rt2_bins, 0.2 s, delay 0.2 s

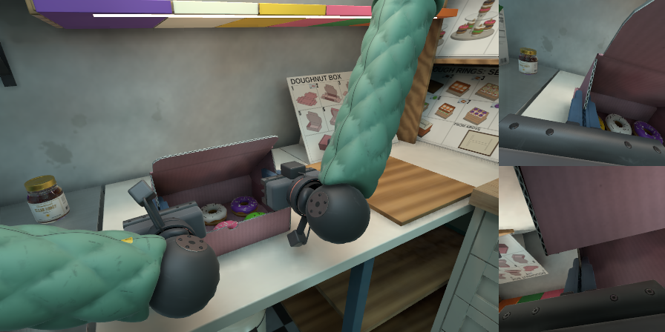R 660 -126 110, 99 -12 -11, 13 99 2, 2. L 692 105 101, 99 -10 -9, -9 -100 2, 2. Base. Camera 246 170 354, 78 -47 -40, -53 -85 -4

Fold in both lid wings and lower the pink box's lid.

0 128 128 128 128 128 128 194 128 128 128 128 128 128 255 128 128 128
